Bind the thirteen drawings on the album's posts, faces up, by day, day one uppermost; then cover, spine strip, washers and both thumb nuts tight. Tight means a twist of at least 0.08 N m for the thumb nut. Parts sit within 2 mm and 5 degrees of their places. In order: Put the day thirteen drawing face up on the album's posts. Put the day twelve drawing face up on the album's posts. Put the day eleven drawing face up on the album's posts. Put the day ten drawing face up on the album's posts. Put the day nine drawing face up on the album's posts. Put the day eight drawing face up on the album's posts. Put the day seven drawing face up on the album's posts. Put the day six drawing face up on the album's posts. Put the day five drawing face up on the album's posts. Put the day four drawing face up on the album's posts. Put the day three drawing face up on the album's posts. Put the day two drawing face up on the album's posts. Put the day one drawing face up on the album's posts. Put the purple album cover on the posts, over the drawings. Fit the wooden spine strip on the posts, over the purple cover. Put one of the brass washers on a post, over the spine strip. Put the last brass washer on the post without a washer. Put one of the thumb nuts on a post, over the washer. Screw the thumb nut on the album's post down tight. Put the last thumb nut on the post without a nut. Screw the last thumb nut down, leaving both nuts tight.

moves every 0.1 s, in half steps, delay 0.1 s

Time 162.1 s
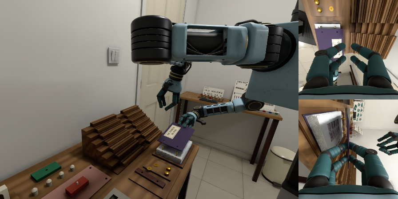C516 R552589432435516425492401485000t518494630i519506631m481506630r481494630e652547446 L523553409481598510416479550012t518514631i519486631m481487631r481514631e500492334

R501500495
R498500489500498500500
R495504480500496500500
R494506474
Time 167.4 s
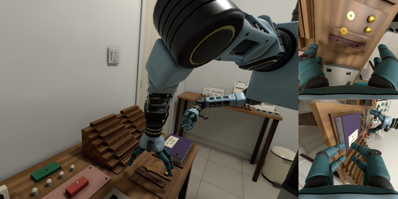C516 R560592443444548432469412463012t518486631i519514631m481514631r481486631e660541456 L508596358503600501594498467112t518575625i519425625m481425626r481575625e514488303

hold
hold
hold
hold
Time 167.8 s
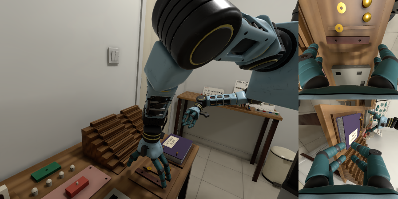C516 R562590445445548432469412463012t518486631i519514631m481514631r481486631e662540457 L506599355501600501584499445112t518575625i519425625m481425626r481575625e514488304

hold
L503506501
L503514501
L501530502
L499542503
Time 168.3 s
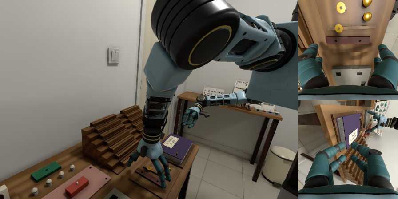C516 R562590445445548432469412463012t518486631i519514631m481514631r481486631e662540457 L506600356501600500583499445112t518575625i519425625m481425626r481575625e513488304

L499548503500498500500
L501546502t500495503i500505503m500505503r500495503
L503534501t500491506i500509506r500491506
L504522500t500494504i500504503m500505503r500494504
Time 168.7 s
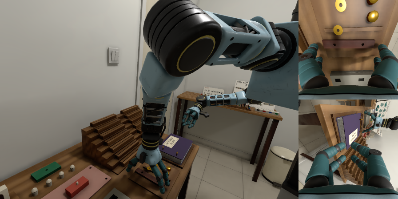C516 R562591445445548432469412463012t518486631i519514631m481514631r481486631e662540457 L506607356501600500584499445112t518575626i519425626m481425626r481575626e511492309

Lt500496503i500505503m500505503r500496503
Lt500500499i500501500m500505503r500496502
Lt501495502i500507503m500502501r500495502
Lt501494502i500510504m500504501r500493502
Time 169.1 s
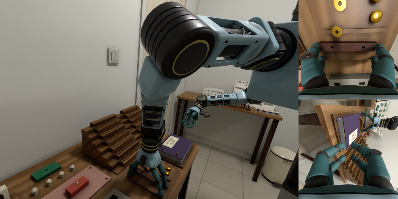C516 R562590445445548432469412463012t518486631i519514631m481514631r481486631e662540457 L506609356502600500584499446112t518571629i519428628m481431630r481570629e510493310

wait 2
L502498499
L502490499
L502476499
L503462501t499494502r500497501
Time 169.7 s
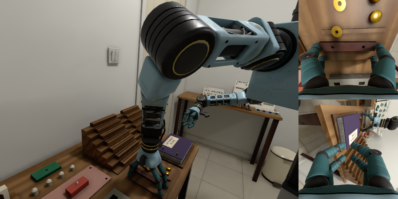C516 R562591445445548432469412463012t518486631i519514631m481514631r481486631e662540457 L506609356502600500584499446112t519570629i519429628m481432629r481567630e510493310

L505446504i500508503r500498501
L512436512
L526438529
L543444549500498500500
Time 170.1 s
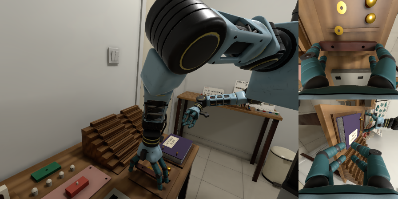C516 R562590445445548432469412463012t518486631i519514631m481514631r481486631e662540457 L506602357501600500584499446112t518569629i519428628m481434630r481563631e512490306

L559460569
L570472584500496500500
L574482594
L571488597500496500500
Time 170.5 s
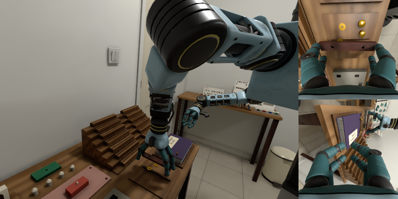C516 R562590445445548432469412463012t518486631i519514631m481514631r481486631e662540457 L513595366501600500585499447112t518569629i519428628m481434630r481563632e511490308

L561494585
L550496566t501495503i500509504m500504503r500497502
L535500540502498499500t501501501i500499501m500499501r500503500
L495498487500500500500m500499500r500503499
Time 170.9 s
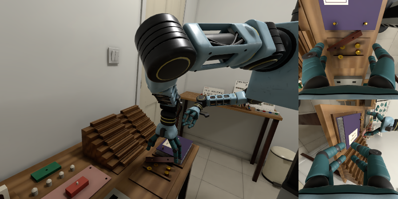C516 R562591445445548432469412463012t518486631i519514631m481514631r481486631e662540457 L523594379501600500586499448112t518564631i519436631m481435631r481563632e506497318

Li500497499
Lr500502499
hold
L499500498
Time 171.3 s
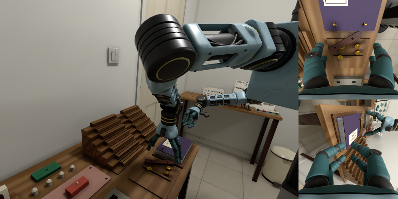C516 R562590445445548432469412463012t518486631i519514631m481514631r481486631e662540457 L522593378501600500586499448112t519566631i519434632m481434631r481565631e506496317

Lt500508495i500491495m500492495r500508495
L500502500500494500500t500515490i500484490m500485491r500515491
L501506497500486500500m500486491r500514491
L497512495498474501500
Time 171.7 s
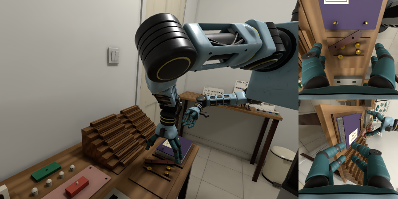C516 R562591445445548432469412463012t518486631i519514631m481514631r481486631e662540457 L522594378501600500586499449112t519572628i519428628m481428628r481572628e506496317

L493518492497462499500i500496497
L489524490496452500500
L488526491496448500500
L488524491496452500500
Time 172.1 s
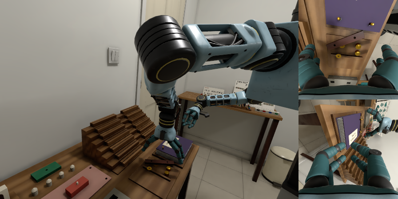C516 R562590445445548432469412463012t518486631i519514631m481514631r481486631e662540457 L521596377502600499593498464112t519581622i519419622m481419622r481581622e506497318

L490520494497462499500
L494512494498474501500
L498508497
hold
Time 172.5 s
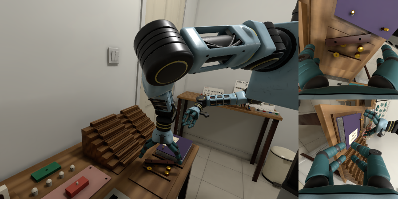C516 R562590445445548432469412463012t518486631i519514631m481514631r481486631e662540457 L519600376502600497599497486112t519581622i519419622m481419621r481581622e506498319

L502500499500498500500
hold
hold
hold
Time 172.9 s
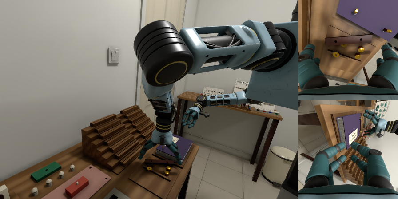C516 R562591445445548432469412463012t518486631i519514631m481514631r481486631e662540457 L518600376502600497599498489112t519581622i519419622m481419621r481581622e506498319

L503504501
L503512501
L504524502500498500500
L504534502
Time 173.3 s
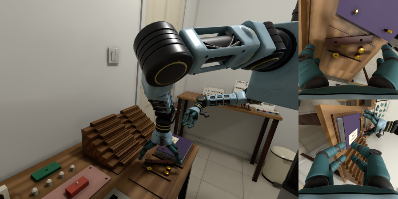C516 R562590445445548432469412463012t518486631i519514631m481514631r481486631e662540457 L519601376502600497599497489112t519581622i519419622m481419621r481581622e506499319

L504536502
L504532502
L503524501500500500500
L502514499
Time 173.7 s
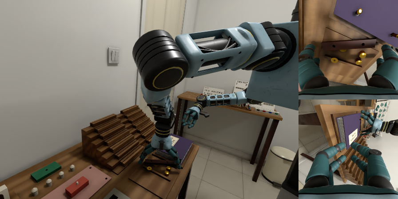C516 R562591445445548432469412463012t518486631i519514631m481514631r481486631e662540457 L519607376502600497599497490112t519581622i519419622m481419621r481581622e505501322

hold
L502502499
hold
Lt500488508i500511507m500512508r500488508
hold
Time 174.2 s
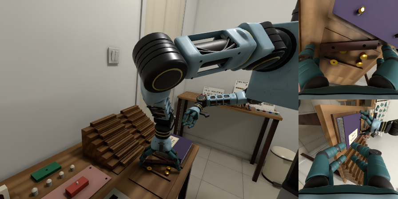C516 R562590445445548432469412463012t518486631i519514631m481514631r481486631e662540457 L519608376502600497599497490112t519581622i519419622m481419621r481581622e505502323

Lt500488508i500513508r500488508
Lt500499500i500503501m500501500r500498501
Lt500500499i500503501m500503501r500498500
hold
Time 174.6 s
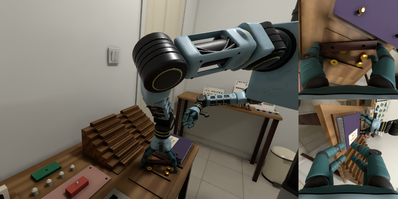C516 R562591445445548432469412463012t518486631i519514631m481514631r481486631e662540457 L518608376502600497599497490112t519571629i519428628m481427627r481570629e505502323

Lt500494503i500506503m500508504r500495502
hold
hold
Lt500496502
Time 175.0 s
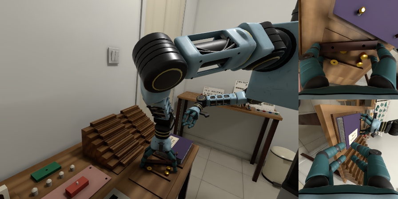C516 R562591445445548432469412463012t518486631i519514631m481514631r481486631e662540457 L518608376502600497599497490112t519570628i519428628m481427627r481567630e505502323

Li500506503m500506503
hold
hold
L504494500
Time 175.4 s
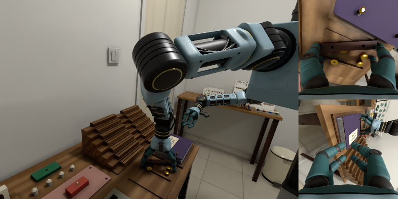C516 R562591445445548432469412463012t518486631i519514631m481514631r481486631e662540457 L518608376502600497599497490112t519570629i519428628m481428628r481565631e505502323

L506488499
L506476499
L506464499
L503450498t500495502i500507503m500506502r500497501
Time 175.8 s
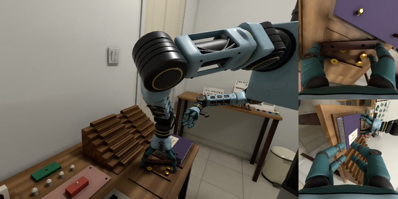C516 R562591445445548432469412463012t518486631i519514631m481514631r481486631e662540457 L519607376502600497599497489112t519569629i519429628m481429629r481565631e505502322

L503442501500504500500i500506503m500505502
L506444506500516500500t500500501i500501501m500501501r500501501
L503510501500500500500t500501500r500502500
hold
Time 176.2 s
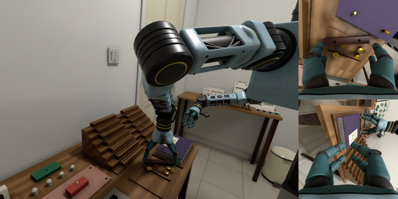C516 R562590445445548432469412463012t518486631i519514631m481514631r481486631e662540457 L519599376502600497599498487112t519565631i519436632m481435631r481564631e506498319

hold
hold
hold
L502498499494500501500t500508495i500491495m500492495r500509495
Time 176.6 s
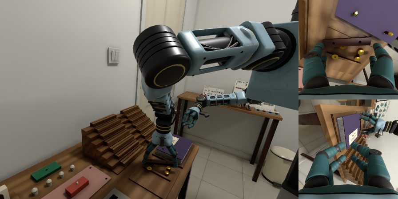C516 R562591445445548432469412463012t518486631i519514631m481514631r481486631e662540457 L519602376503600497599497489112t519566631i519434631m481434631r481566631e505500320

L498496501485502502500t500511494i500489494m500490494r500511494
L496496505472504503500i500490494
L496496505463504503500i500495496
L496502505463504503500i500498498r500502498
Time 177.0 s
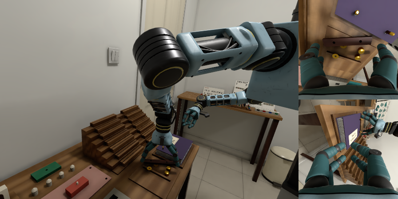C516 R562590445445548432469412463012t518486631i519514631m481514631r481486631e662540457 L519602376502600491599497489112t519575626i519425627m481426626r481574627e505501323

L498510504468504505500m500499499
L499520503479504503500
L503528501
L504528500
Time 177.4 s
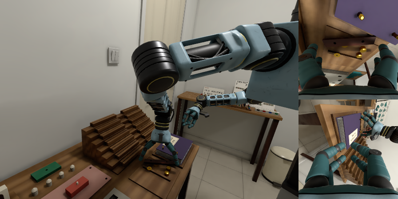C516 R562591445445548432469412463012t518486631i519514631m481514631r481486631e662540457 L518604377500596473599497487112t519577625i519424625m481424625r481576625e503506332

L503524501
L503516501
hold
hold
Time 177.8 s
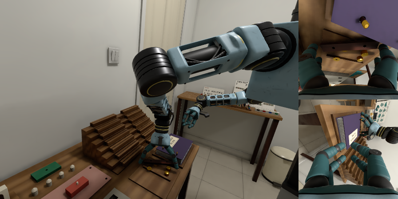C516 R562591445445548432469412463012t518486631i519514631m481514631r481486631e662540457 L518608377499596471599497487112t519577625i519424625m481424625r481576625e503509335

L502500499t500493504i500505503m500504503r500496503
hold
hold
Li500504503m500505503r500495503
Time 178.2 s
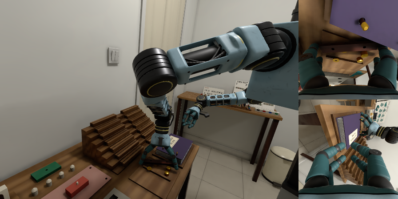C516 R562590445445548432469412463012t518486631i519514631m481514631r481486631e662540457 L518608377500596471599496487112t519575627i519426626m481426626r481574626e503509335

Lt500495502i500502501m500503501r500497501
Lt500492503i500507503m500508503r500492503
L500500500t500492503i500511504m500509503r500491503
Lt500492503i500512504m500508503r500492503
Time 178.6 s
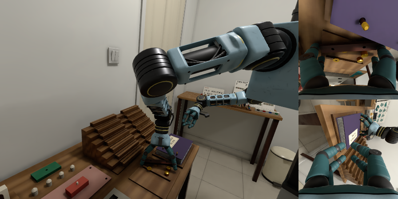C516 R562591445445548432469412463012t518486631i519514631m481514631r481486631e662540457 L518608377500596471599496487112t519572628i519427627m481431629r481569629e503509335

Lt500493503i500509504m500504502r500496502
Lt500495502i500506502m500500501r500501499
Lt500496502i500504502m500498499r500504499
Lt500497502i500504502m500497499r500505498
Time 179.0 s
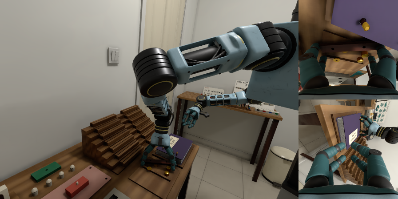C516 R562590445445548432469412463012t518486631i519514631m481514631r481486631e662540457 L518608377499596471599497487112t519571628i519428627m481434630r481563631e503509335

hold
Lt500497501i500504502r500503499
hold
Lt500498501m500499499r500502499
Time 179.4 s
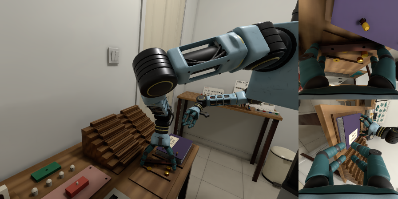C516 R562590445445548432469412463012t518486631i519514631m481514631r481486631e662540457 L518608377499596471599497487112t518572628i519427627m481431629r481568630e503509335

Lt500497501i500507503m500501500r500499500
Lt500493503i500512505m500507502r500494502
L502496499i500513505r500493503
L502490496t500490504i500515506m500509503r500492503
L502482496t500492504i500510505m500504502r500497502
